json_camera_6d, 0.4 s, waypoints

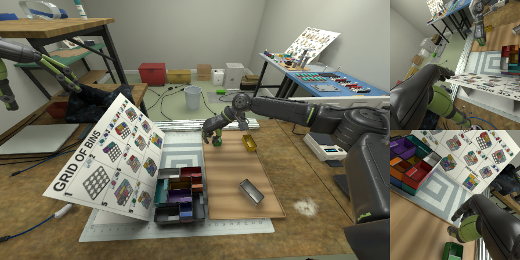R 71 53 597, -1 73 69, -100 -1 0, 4, tips 15 33 124, 16 60 125, 6 44 74, -10 40 66, -22 39 60. L -350 -82 307, 0 72 69, -69 50 -52, 96, tips 15 12 123, 21 -106 124, 4 -106 125, -13 -107 122, -28 -104 102. Base. Camera 542, 0 -72 -69
{"right": {"position": [0.071, 0.053, 0.597], "rotation": [-0.003, 0.685, -0.728, -1.000, -0.007, -0.002], "gripper": 0.004, "thumb": [0.015, 0.033, 0.124], "index": [0.016, 0.060, 0.125], "middle": [0.006, 0.044, 0.074], "ring": [-0.010, 0.040, 0.066], "little": [-0.022, 0.039, 0.060]}, "left": {"position": [-0.350, -0.082, 0.307], "rotation": [0.722, 0.479, -0.500, -0.692, 0.500, -0.520], "gripper": 0.096, "thumb": [0.015, 0.012, 0.123], "index": [0.021, -0.106, 0.124], "middle": [0.004, -0.106, 0.125], "ring": [-0.013, -0.107, 0.122], "little": [-0.028, -0.104, 0.102]}, "base": [0.000, 0.000, 0.000]}

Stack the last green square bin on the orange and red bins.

{"right": {"position": [0.094, 0.028, 0.642], "rotation": [0.013, 0.691, -0.723, -1.000, 0.007, -0.012], "gripper": 0.003, "thumb": [0.015, 0.033, 0.124], "index": [0.015, 0.060, 0.125], "middle": [0.006, 0.044, 0.075], "ring": [-0.010, 0.040, 0.066], "little": [-0.021, 0.039, 0.059]}, "left": {"position": [-0.350, -0.082, 0.307], "rotation": [0.721, 0.479, -0.500, -0.693, 0.500, -0.520], "gripper": 0.096, "thumb": [0.015, 0.012, 0.123], "index": [0.021, -0.106, 0.124], "middle": [0.004, -0.106, 0.125], "ring": [-0.013, -0.107, 0.122], "little": [-0.028, -0.104, 0.102]}, "base": [0.000, 0.000, 0.000]}
